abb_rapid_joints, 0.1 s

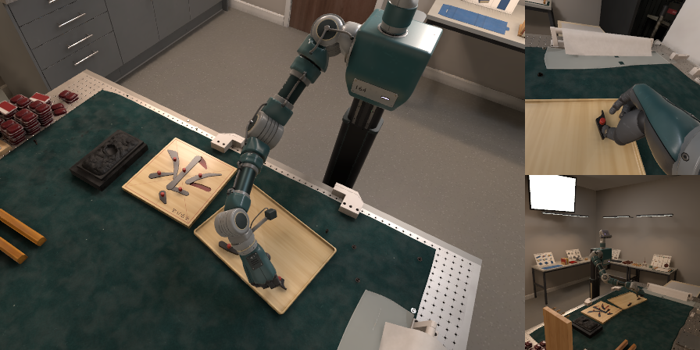R joints 46 13 -35 50 77 -66 -38, 622 1 855, -27 31 -91, 63 77 7, 13, tips 15 27 125, 15 67 126, 6 44 74, -10 40 66, -21 39 59. Torso joints 782. Base. Camera 1005 107 1811, -56 -26 -78, -50 86 7
MoveAbsJ [45.5,12.7,-35.5,49.7,76.7,-65.9,-38.0], vmax, fine, tool0;
g_MoveTo 13.3;
Set_thumb [15.1,27.0,124.7];
Set_index [14.9,66.8,125.8];
Set_middle [6.2,43.6,74.1];
Set_ring [-9.8,40.2,65.9];
Set_little [-21.5,39.3,59.5];
Set_torso [781.8];
Set_base [0.0,0.0,0.0];

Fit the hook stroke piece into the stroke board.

MoveAbsJ [44.5,12.0,-35.7,49.0,76.3,-64.8,-39.1], vmax, fine, tool0;
g_MoveTo 13.2;
Set_thumb [15.2,26.8,124.7];
Set_index [14.8,66.5,125.7];
Set_middle [5.8,43.1,73.8];
Set_ring [-9.9,40.3,66.0];
Set_little [-21.2,39.3,59.5];
Set_base [0.0,-0.2,0.0];
